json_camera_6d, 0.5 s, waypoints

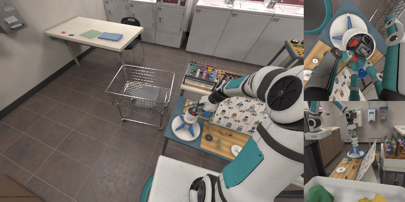R 305 68 784, -19 50 85, 55 -66 51, 12, tips 0 -14 146, 93 -30 143, 9 11 147, -8 12 146, -93 -30 143. Base. Camera 1645, 0 -62 -79
{"arm": {"position": [0.305, 0.068, 0.784], "rotation": [-0.812, -0.565, 0.149, 0.552, -0.659, 0.511], "gripper": 0.012, "thumb": [0.000, -0.014, 0.146], "index": [0.093, -0.030, 0.143], "middle": [0.009, 0.011, 0.147], "ring": [-0.008, 0.012, 0.146], "little": [-0.093, -0.030, 0.143]}, "base": [0.000, 0.000, 0.000]}

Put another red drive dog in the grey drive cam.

{"arm": {"position": [0.304, 0.069, 0.787], "rotation": [-0.815, -0.534, 0.227, 0.565, -0.642, 0.519], "gripper": 0.000, "thumb": [0.000, -0.010, 0.143], "index": [0.093, -0.030, 0.143], "middle": [0.003, 0.007, 0.144], "ring": [-0.004, 0.010, 0.145], "little": [-0.093, -0.030, 0.143]}, "base": [0.000, 0.000, 0.000]}
